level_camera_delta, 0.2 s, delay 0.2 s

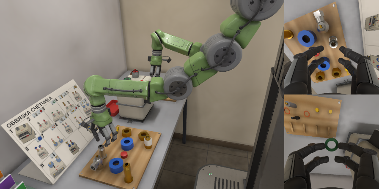R 47 518 1217, -11 99 3, -22 1 -98, 28, tips 18 -21 131, 18 22 130, -18 14 128, -18 -14 128. L -201 571 696, 0 100 0, -76 0 65, 40, tips 18 28 146, 18 -28 147, -18 -28 146, -18 28 146. Base. Camera 1370, -3 46 89, 100 7 0

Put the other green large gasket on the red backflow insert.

R457413469496500488485t500505497i500492497m500500500r500500500 L500500500500500500501t500500501i500500500m500500500r500500500 B500500500
